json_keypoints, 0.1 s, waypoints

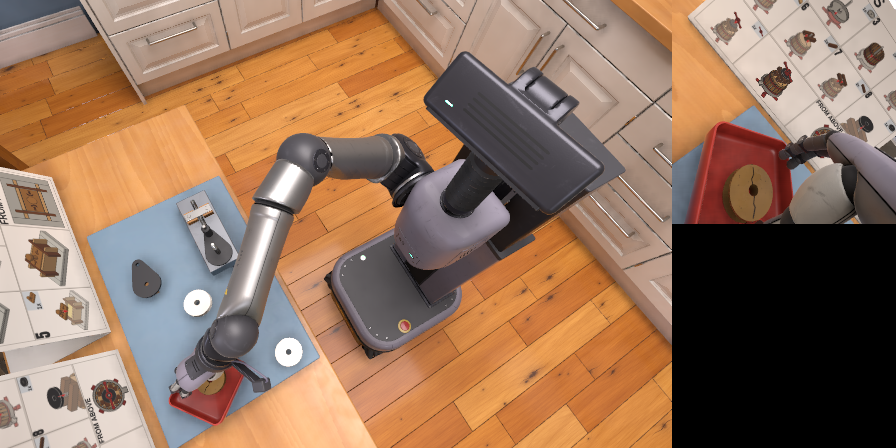R 611 43 872, 0 0 -100, 100 2 0, 70, tips 12 -2 105, 20 81 106, 5 80 105, -8 34 55. Base. Camera 442 142 1640, -23 -31 -92, -87 49 6
{"arm": {"points": [611.2, 42.6, 991.8, 566.3, 42.3, 871.8, 655.9, 43.8, 871.7], "thumb": [12.3, -1.6, 104.6], "index": [20.1, 80.7, 105.5], "middle": [5.2, 80.5, 105.3], "ring": [-8.3, 33.6, 54.9]}, "base": [0.0, 0.0, 0.000]}

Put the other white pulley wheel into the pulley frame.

{"arm": {"points": [549.2, 54.7, 1021.8, 503.1, 54.2, 901.9, 594.9, 55.8, 901.7], "thumb": [12.4, -2.7, 104.6], "index": [20.0, 81.9, 105.4], "middle": [5.2, 81.9, 105.2], "ring": [-8.3, 33.6, 54.1]}, "base": [0.5, -0.5, 0.000]}
